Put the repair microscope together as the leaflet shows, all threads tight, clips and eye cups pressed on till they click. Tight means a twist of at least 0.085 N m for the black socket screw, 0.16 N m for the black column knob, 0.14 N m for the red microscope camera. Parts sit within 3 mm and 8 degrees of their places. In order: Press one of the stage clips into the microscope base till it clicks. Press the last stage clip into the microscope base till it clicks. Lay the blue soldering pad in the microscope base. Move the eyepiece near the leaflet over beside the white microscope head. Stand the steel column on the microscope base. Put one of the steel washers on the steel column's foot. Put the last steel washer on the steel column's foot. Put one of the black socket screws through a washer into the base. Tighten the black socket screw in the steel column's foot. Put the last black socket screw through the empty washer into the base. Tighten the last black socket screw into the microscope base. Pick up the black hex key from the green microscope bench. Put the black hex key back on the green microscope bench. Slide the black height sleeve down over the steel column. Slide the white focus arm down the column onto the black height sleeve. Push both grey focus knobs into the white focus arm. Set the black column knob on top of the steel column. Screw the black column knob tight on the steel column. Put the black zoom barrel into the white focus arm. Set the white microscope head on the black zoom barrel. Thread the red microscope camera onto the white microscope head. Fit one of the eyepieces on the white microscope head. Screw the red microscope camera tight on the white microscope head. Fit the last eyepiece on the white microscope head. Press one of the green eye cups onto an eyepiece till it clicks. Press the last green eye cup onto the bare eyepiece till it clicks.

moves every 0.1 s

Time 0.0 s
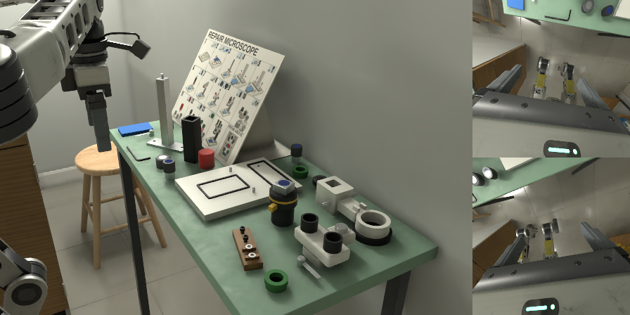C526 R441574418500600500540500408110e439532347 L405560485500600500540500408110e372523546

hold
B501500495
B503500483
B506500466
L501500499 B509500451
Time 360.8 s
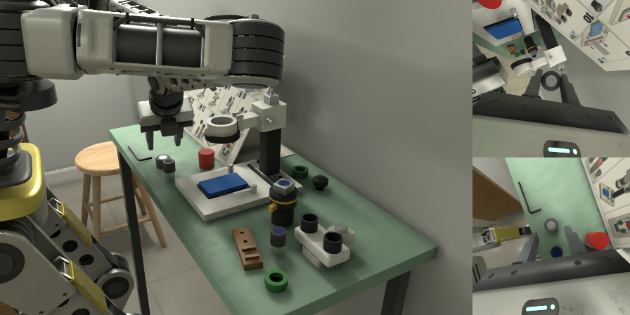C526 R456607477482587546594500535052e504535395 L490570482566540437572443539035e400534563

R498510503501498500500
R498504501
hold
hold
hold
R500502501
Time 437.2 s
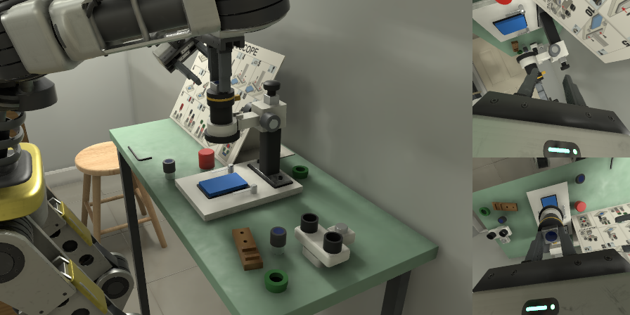C526 R491563449501600501452499588030e502512377 L484565483567541437572443540050e393532564

hold
hold
R500503500
R500507500
R500510499
R500510500
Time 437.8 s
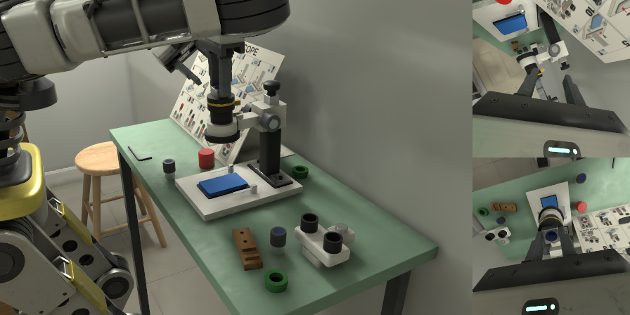C526 R491565449501600501452499588030e503513377 L484565483567541437572443540050e393532564

R500511500
R500510500
R500508500e500500501
R500506500
R500504500
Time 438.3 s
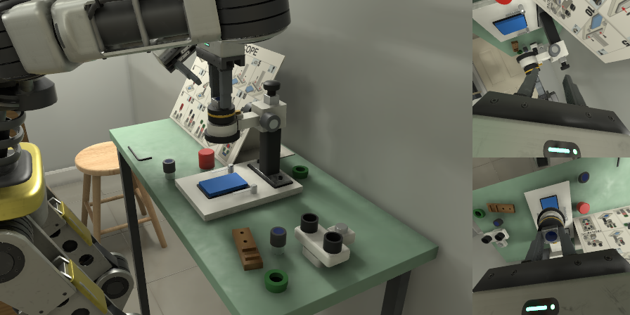C526 R491571449501600501452499588030e503515377 L484565483567541437572443540050e393531564

R500503500
hold
hold
R500501500500500500530
hold
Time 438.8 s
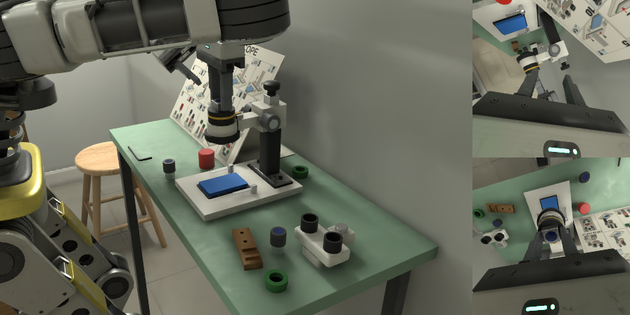C526 R491572449501600501452499588050e503515377 L484565483567541437572443540050e393532564

hold
hold
R500496500
R500490500
R500485500
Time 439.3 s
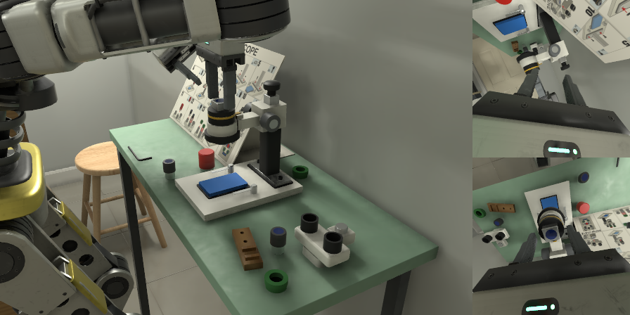C526 R491569449501600501452499588060e503515377 L484565483567541437572443540050e393532564

R500484500
R500487500
R500494500
hold
hold
hold
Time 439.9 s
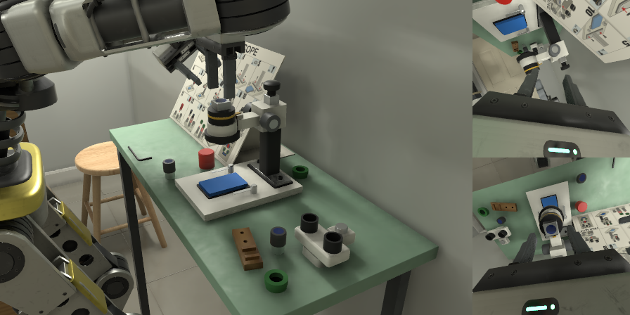C526 R491565449501600501452499588060e502513377 L484565483567541437572443540050e393532564

R502499497500500500540
R505498494500500500540
R511497488499500500533
R516497482
R519499477499500501500
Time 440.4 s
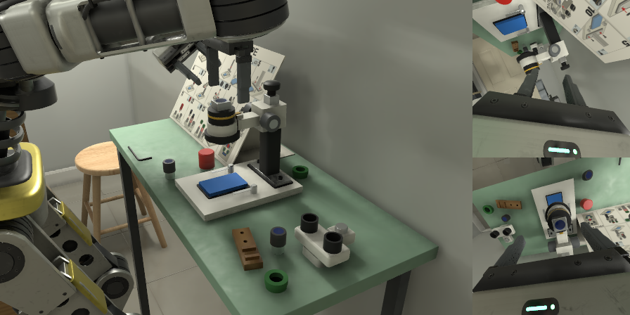C526 R496564444501600500452500588110e502513372 L484565483567541437572443540050e393532564

R521503474
R522508474e493505475
R523511475e492505477
R523511476
R522511476
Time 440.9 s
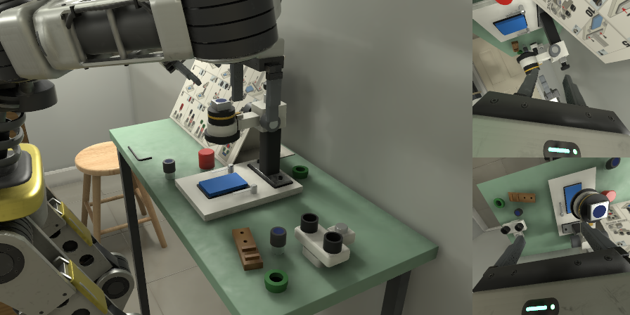C526 R508568430499600500452500588110e498517359 L484565483567541437572443540050e393532564

R522511475
R523511475
R523511475
R522512474
R522511474
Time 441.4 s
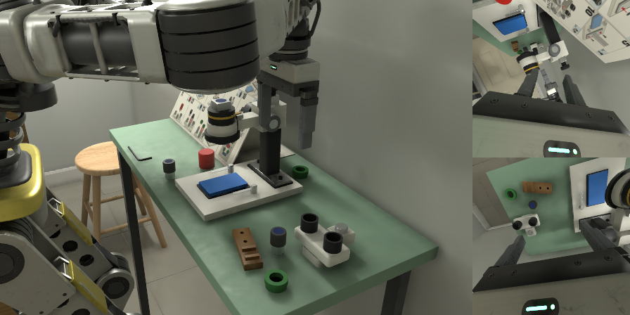C526 R520574416499600500452500588110e493521349 L484565483567541437572443540050e393532564

R522512474e492502487
R522514476
R519517478
R515521482
R513525485
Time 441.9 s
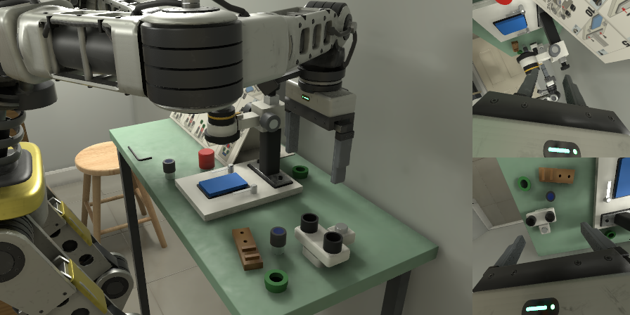C526 R530583403499600500452500588110e490524344 L484565483567541437572443540050e393531564

R510530487
R509532489
R508533491
R506534493
R503535496
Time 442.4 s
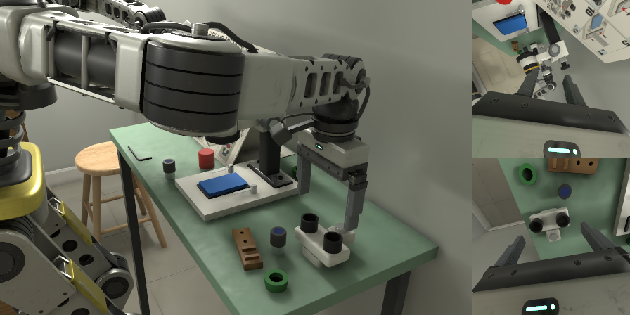C526 R535601398499600499452500588110e490530344 L484565483567541437572443540050e393531564

R501534499
R500531500e504507506
R500527500
R501519501
R500512500
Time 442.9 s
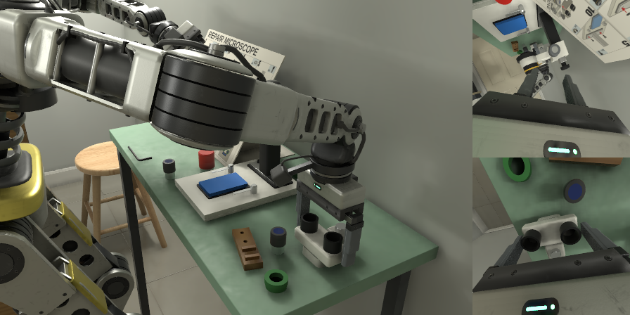C526 R535615397499600499452500588110e492534347 L484565483567541437572443540050e393532564

R500505500
hold
hold
R500500500500500500460
R500500500500500500460
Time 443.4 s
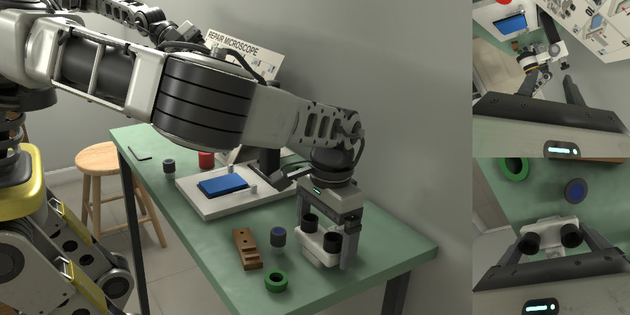C526 R535617397500600499452500588095e492535347 L484565483567541437572443540050e393532564

R500500500500500500460
R500500500500500500490
R500500500500500500490
R500500500500500500490
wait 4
R500496500
R500492500
R500482500
R500474500
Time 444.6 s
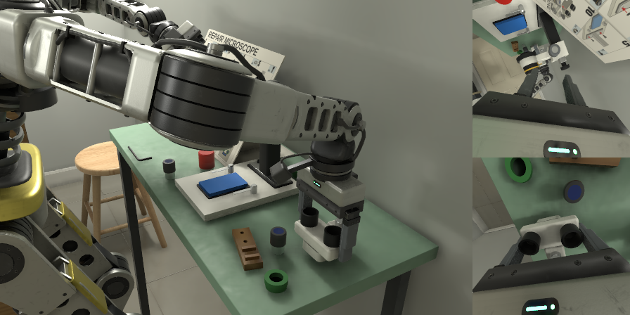C526 R535613397500600499452500588096e491534346 L484565483567541437572443540050e393532564

R500467501
R499465502
R496465504
R493466506
R491467508e499488498
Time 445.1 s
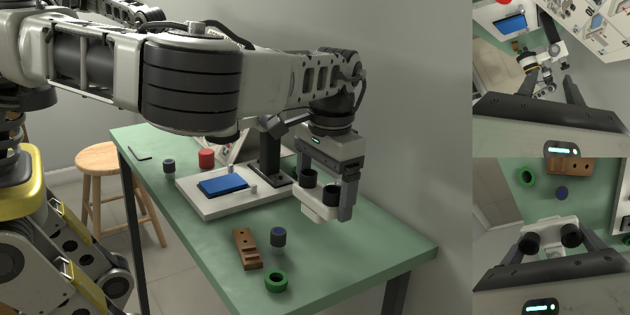C526 R533595399500600500452500588096e489529343 L484565483567541437572443540050e393532564

R490468509e498488498
R489468510500500499500e499490499
R488468511e499491499
R489468511e501491502
R489469511e501491502
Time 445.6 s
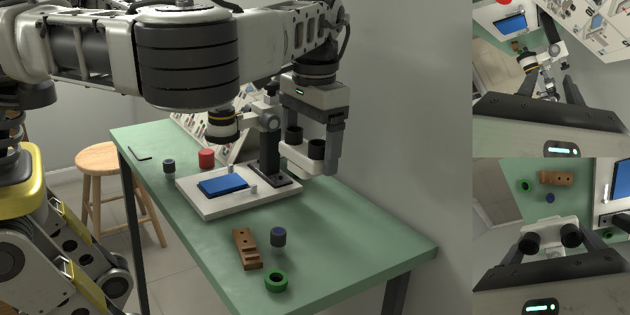C526 R527578405501600499452501588096e489523343 L484565483566541437572443540050e393531564

R489469511e501490502
R488469511
R487473513
R485477515
R484481517
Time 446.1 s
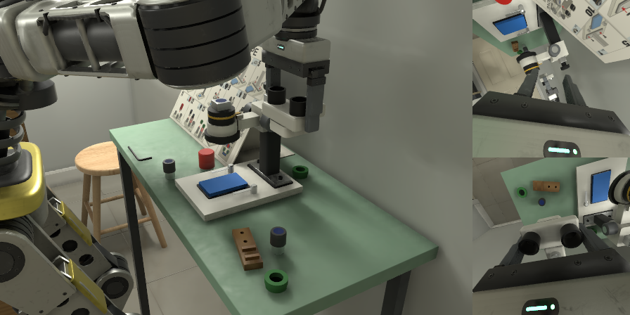C526 R520563412501600499452501588096e491518346 L484565483567541437572443540050e393531564

R482484520
R480489523
R479492524
R478495525e507491516
R478496526e508491518
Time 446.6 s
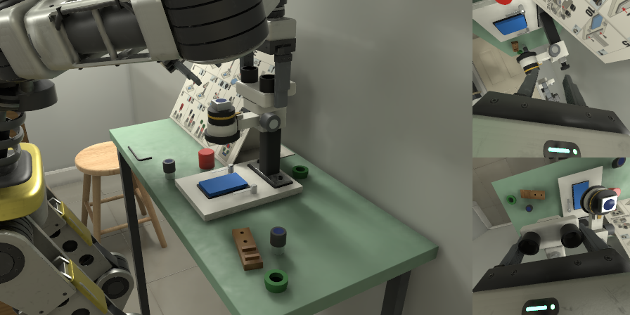C526 R510559423501600499452501588096e495514354 L484565483567541437572443540050e393532564

R477496527e508492520
R477497527e508493522
R478497527e508494523
R479497527e508493525
R480500528e507494527
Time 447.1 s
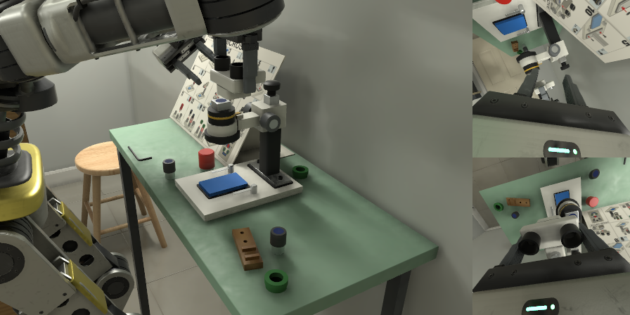C526 R497558439501600499452501588096e500511367 L484565483567541437572443540050e393532564

R483503528e506496528
R487506524e505499524
R491508518e504501518
R495509510e503502509
R499508503501500499500
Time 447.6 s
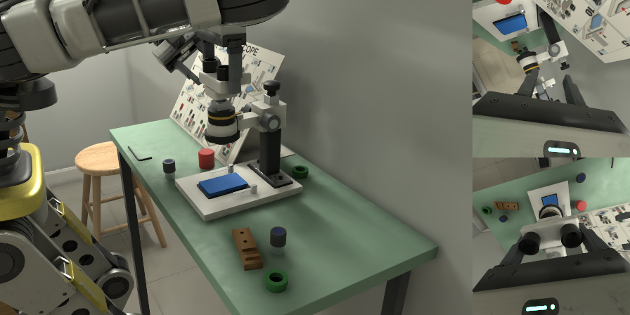C526 R492562449501600499452501588096e502510378 L484565483567541437572443540050e393532564

R500504500
hold
hold
R500500499
R499501499
R499502499500499501500
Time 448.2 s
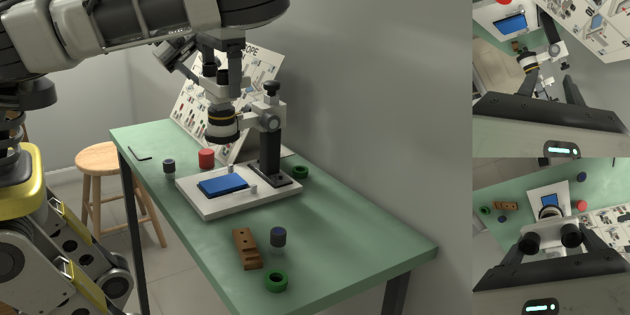C526 R492564449501600500452501588096e502511378 L484565483567541437572443540050e393532564

hold
R500500500
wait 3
R500500500
R500501500
R500502500
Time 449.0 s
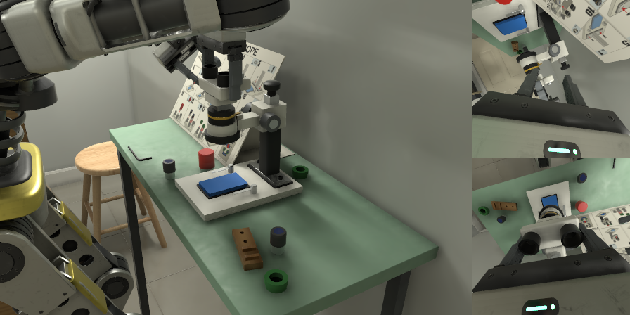C526 R492565449500600500451500587096e502512378 L484565483567541437572443540050e393532564

R500502500
hold
hold
hold
R500501500
R500504500
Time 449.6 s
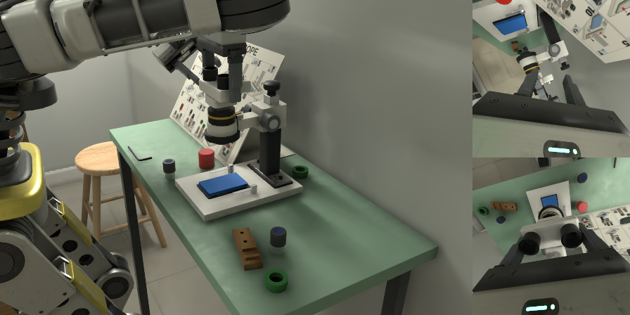C526 R492566449500600500451500587096e503512377 L484565483567541437572443540050e393532564

R499505500
R499504500
R500503500
R500502500
hold
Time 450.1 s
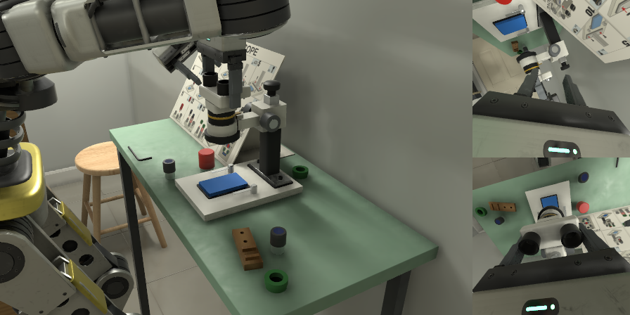C526 R492569449500600500452500587096e503514378 L484565483567541437572443540050e393532564

hold
R500501500500500500514
hold
hold
hold
R500496500
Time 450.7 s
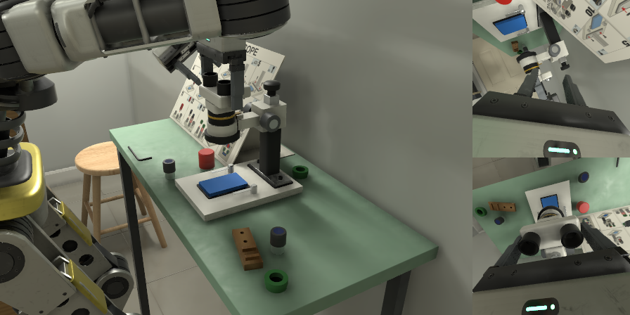C526 R492569449501600500452500587110e503514378 L484565483567541437572443540050e393532564

R500491500
R500485500
R499480500
R500478500
R500477499
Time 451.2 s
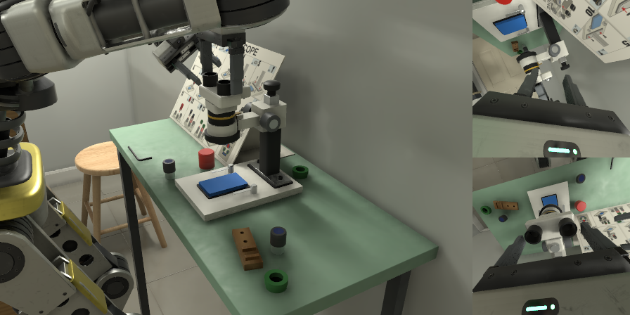C526 R492560449501600500451500587110e502510378 L483565483567541437572443540050e393532564

R499483499e497489500
R500492500
hold
R500500500
hold
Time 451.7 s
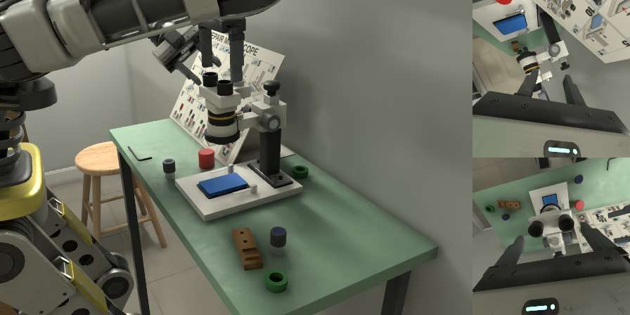C526 R491556449501600500452500587110e501507377 L484565483567541437572443540050e393532564

R501500498500500500460 L500500500501501500504
R503500495500500500460 L500501500502502500500
R505499489500501500460 L499503499504504501500
R508498482500502500475 L498505498507507501500
R512498476500502500500 L498506497509509501500
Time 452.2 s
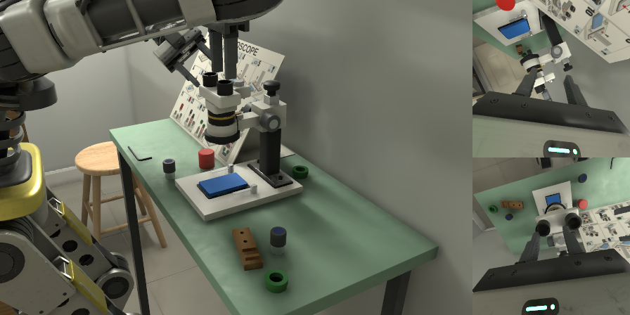C526 R494555444501600500453500588044e501508372 L483566483562545436575441531054e394530564

R515497472499502500500 L497507497511511502500
R516498470499503500500 L497506497512512502500
R515499469500503500500 L496506497512512501500
R515502469500503501500e489505471 L497507498512512501500
R514506471500503501500 L497508498512512502500
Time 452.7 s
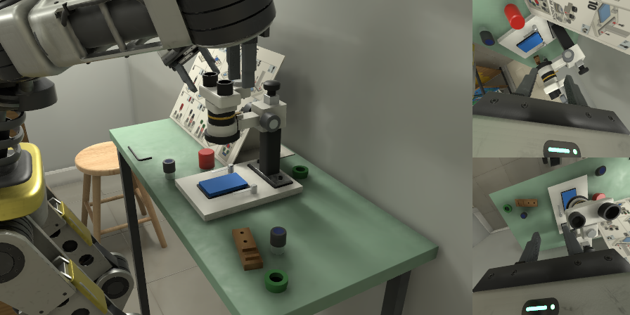C526 R502555428500600500457500590044e496512357 L481570482547561436580440501054e401527563

R513511474500504500500 L497508498512512502500
R513517476499504500500 L497507498512512502500
R512521478499503500500 L497506499513512501500
R511524480500504500500 L497507499513512501500
R511525481500504499500 L497507499512511502500
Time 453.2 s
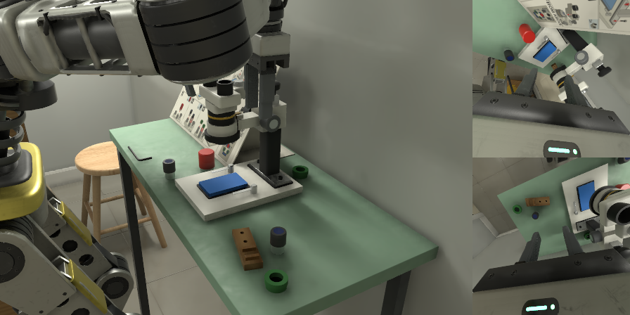C526 R508564415500600500464500593044e491518346 L480574481531576443578445469054e410524561

R511526481500504499500 L497507499512511502500
R510528482500504500500 L497507499512512502500
R509529484500504500500 L497506499512512502500e518489491
R507530486500504500500e493507491 L497506500512512501500e517488491
R506530487500503500500 L497506500512512501500
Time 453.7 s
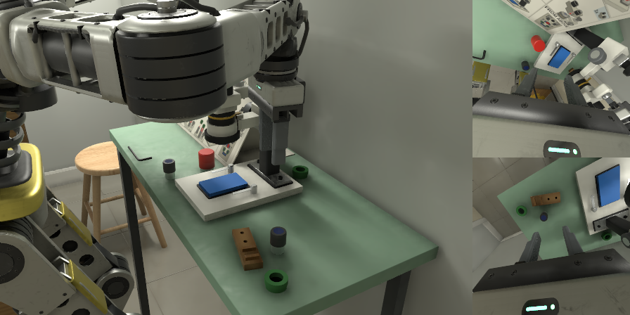C526 R513580406500600500471500596044e486524339 L478577480517588456570458442054e419520556

R506531489500503500500 L497508500512512502500
R505533490500503500500 L499510500512512502500
R505533491500503499500 L501511499512512501500
R503533493500503499500 L501513498512511501500
R502531496 L501517497512511502500
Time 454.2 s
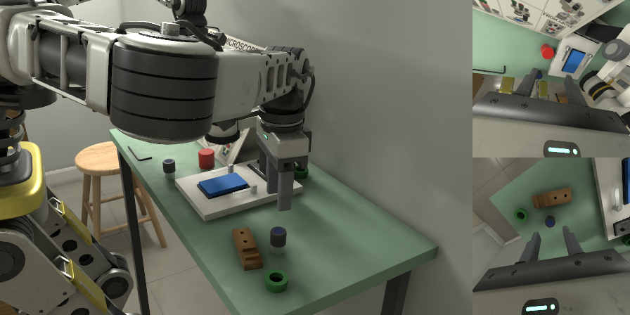C526 R516598400500600500476500597044e484528337 L477583480507597475555475420054e430517549

R502529498 L503519497513512502500
R501523500500500500500 L503521497512512502500
R500515500 L503521497512512501500
R500507501 L504523497510510501500
R500503500 L504526497508508501500
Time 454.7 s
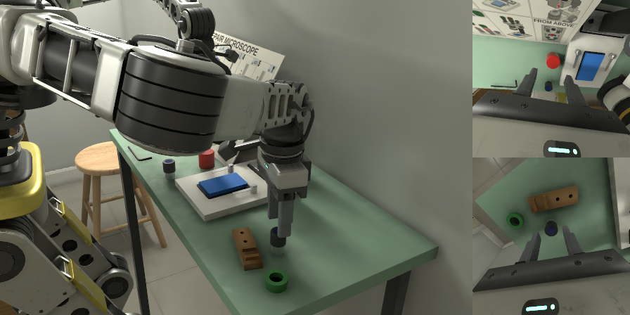C526 R516608400500600500477500597044e486531339 L479594478500600496536496407054e442518538

L503528497505504500500
L503527497502502500500e508511491
Re501497501 L502523498e505510494
L502515498
L501508499
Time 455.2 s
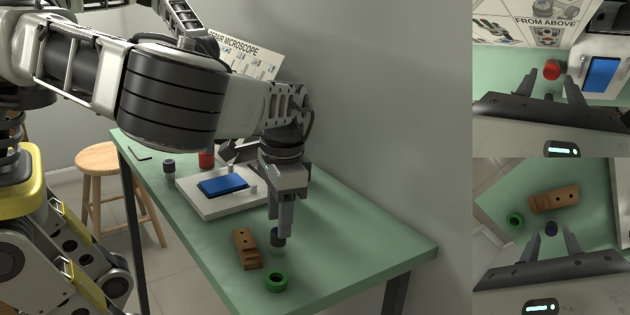C526 R517609400500600500477501597044e486531339 L481607477500600501532501405054e446524533

hold
hold
hold
R500507500 L500507500
R500514500 L500514499499500499500
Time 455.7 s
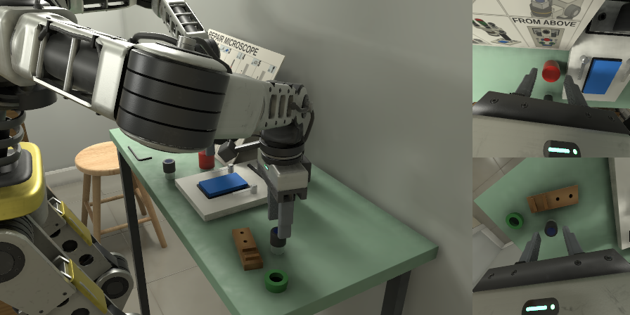C526 R516610400500600500477500597044e486531339 L481609477500600501532501405054e446525533

R500517500 L499517499
R500515500 L499515500
R499510500 L500509500
hold
L500500500
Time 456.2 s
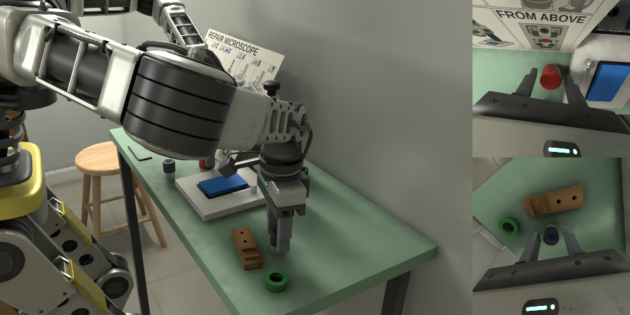C526 R516616400500600500477500597044e487533341 L481615477501600500532500405054e447529532

hold
R500500500500500500460 L500500500500499500460
R500500500500500500460 L500500500500499500460
R500500500500500500470 L500500500500500500461
hold
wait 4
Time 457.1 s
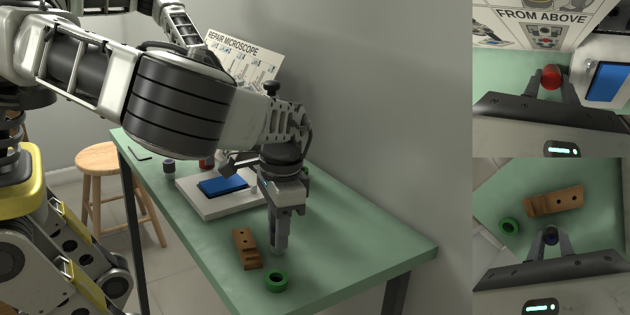C526 R516616400500600500477500597027e487533340 L481615476501600500532500405037e447529532

R500496500 L499496501
R500492500 L499491502500501500500
R501484500 L499481502500502500500
R501478500 L499473503500503501500
R500472500 L499466503500504500500
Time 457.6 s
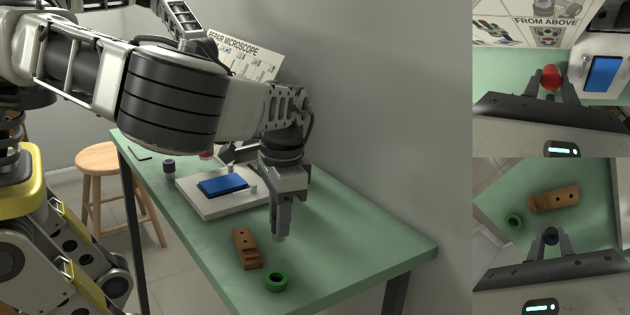C526 R517610400500600500477500597027e486531339 L480608477500600500530500405037e445525534

R499469500500500501500 L499463503500504500500
R500467500 L500462502500505500500
R502468499 L501462501500506501500
R502468498 L502462500500506501500e495478500
R502468497e497490496 L503462500500506500500e497487499
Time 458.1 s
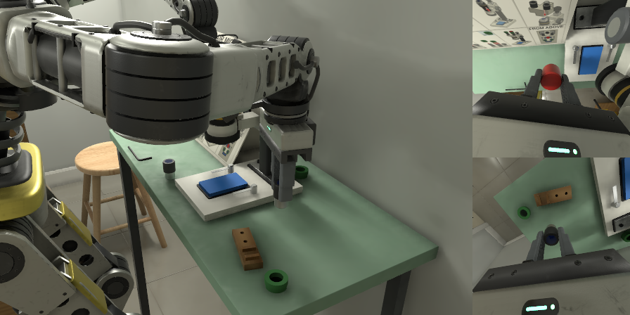C526 R517591399500600500477500597027e483528336 L480585478500600500519500402037e442513537

R503468496 L503461500500506500500e495481499
R504469496500500500500 L503462500500505500500
R504469495 L503462499500505500500
R504469495 L503462499500506500500
R505469496 L506464496500507500500
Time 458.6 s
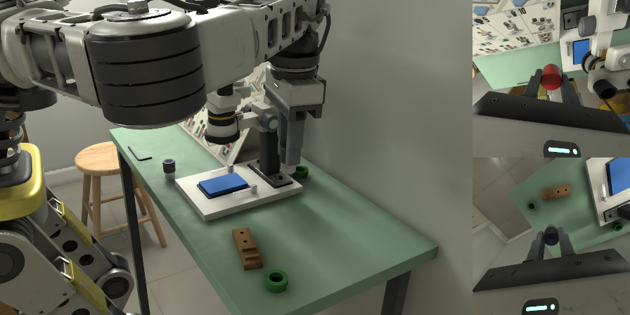C526 R519573397500600500477500597027e482523335 L482564478500600499508499400037e439504536

R505469496 L510467492500508500500
R505469496 L514470486500509500500
R504469496 L517473481501510500500
R503472497 L518478478501510500500e514490472
R503476497 L519484475500509500500e514492471
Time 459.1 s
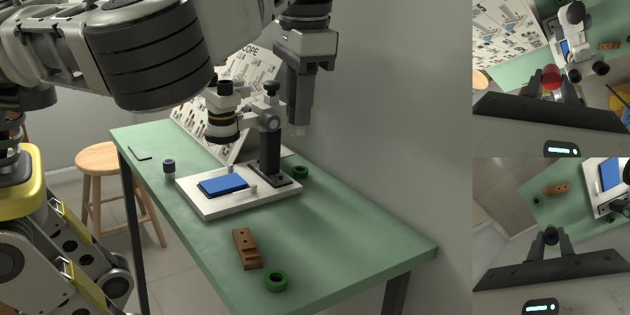C526 R521557395500600500477500597027e483520336 L491549469500600500490500400037e444498526

R502483498 L520491472500508499500
R501490498 L519499470500507499500
R500495499 L516506472500505499500
L512510478500503499500
L507510487
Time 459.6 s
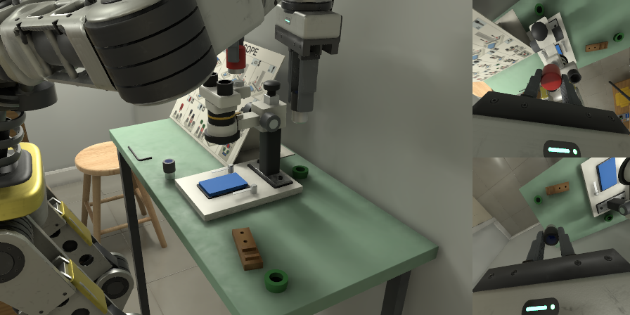C526 R522553394500600500476500597027e483518337 L499551455501600500481501402037e452500510

L503508493
L501505497
hold
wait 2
L500500500
L500501499
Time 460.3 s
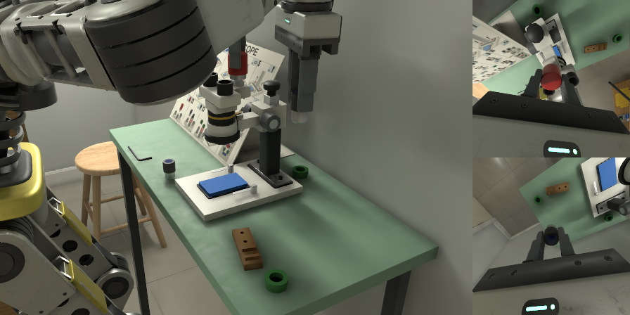C526 R522553394500600500476500597027e483518337 L499553454501600500481500402037e453501509

L500502499
L500502500
L500502500500501500500
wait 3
L500500500
L500501500
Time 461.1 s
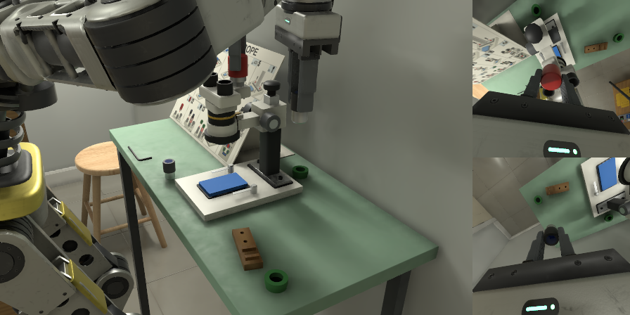C526 R522553394500600500477500597027e483518337 L499554453501600500480500402037e453501509

L500503500
L500503500
L500502500
hold
hold
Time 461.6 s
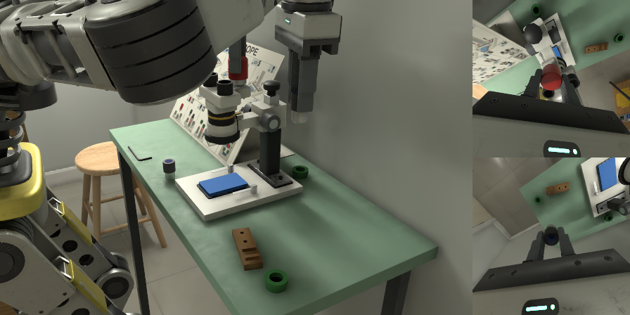C526 R522553394500600500477500597027e483518337 L499555453501600500480500402037e453502509

hold
L500501500
L500502500
hold
hold
L500500500500490500500
